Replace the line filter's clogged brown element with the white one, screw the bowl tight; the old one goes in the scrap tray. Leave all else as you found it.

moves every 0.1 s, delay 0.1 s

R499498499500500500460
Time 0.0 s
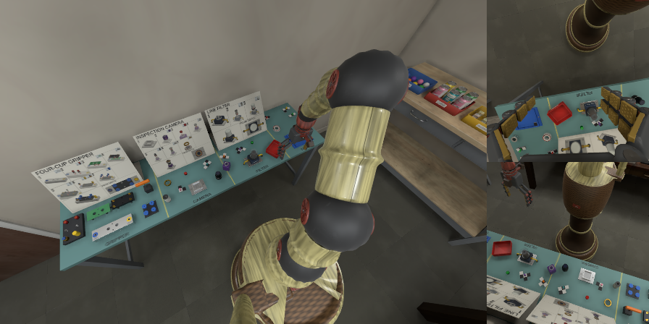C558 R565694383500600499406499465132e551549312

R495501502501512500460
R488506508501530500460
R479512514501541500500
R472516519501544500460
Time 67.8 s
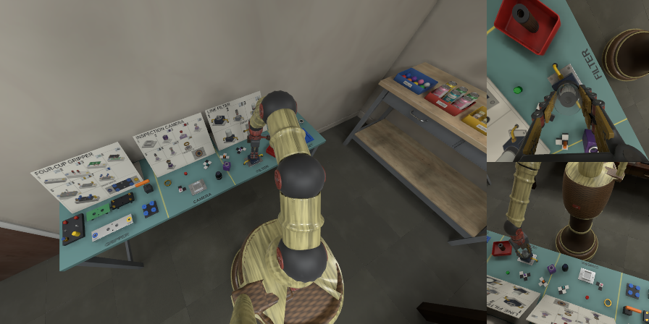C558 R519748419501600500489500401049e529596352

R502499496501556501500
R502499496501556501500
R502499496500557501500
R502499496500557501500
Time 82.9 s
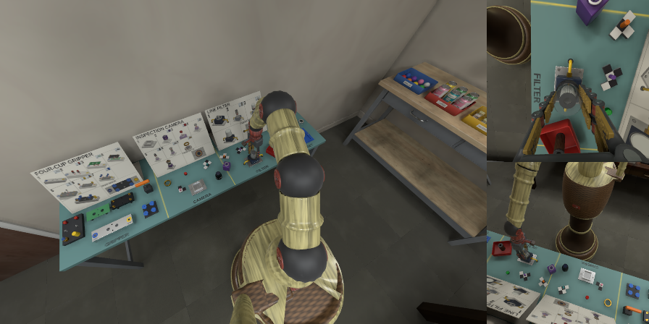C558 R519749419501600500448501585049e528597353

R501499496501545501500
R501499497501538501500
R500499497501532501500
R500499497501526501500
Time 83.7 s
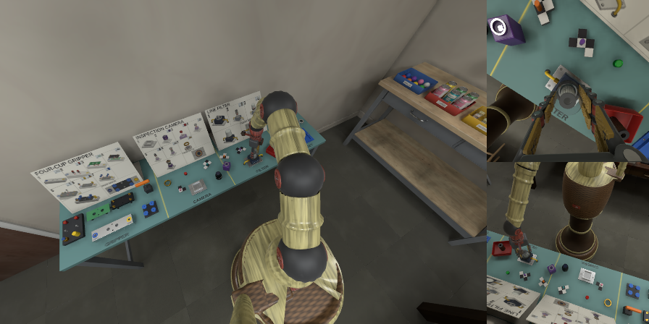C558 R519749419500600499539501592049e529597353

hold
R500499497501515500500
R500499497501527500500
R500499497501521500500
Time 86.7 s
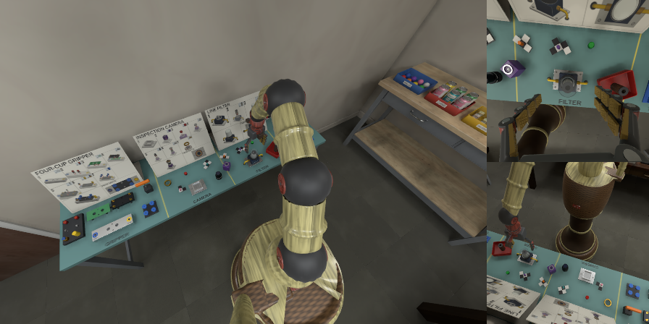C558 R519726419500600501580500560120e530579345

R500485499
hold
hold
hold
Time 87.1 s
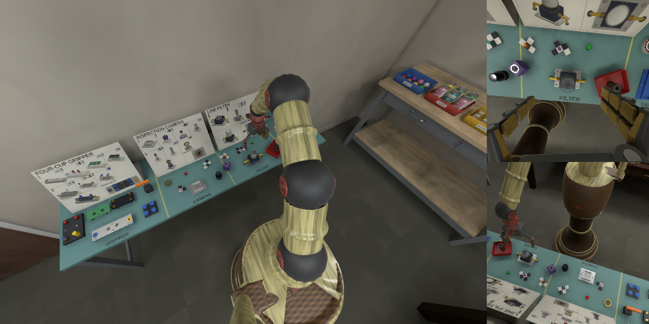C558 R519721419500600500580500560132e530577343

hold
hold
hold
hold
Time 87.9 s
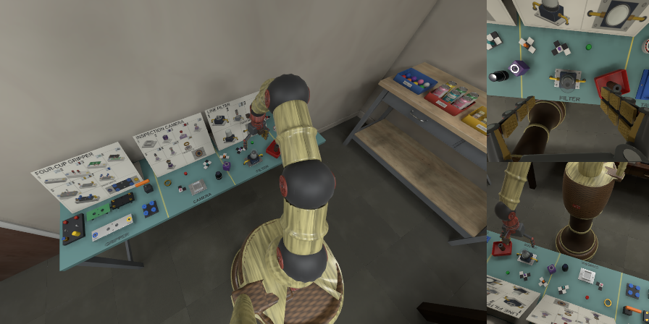C558 R519721419500600500580500560132e530577343

done
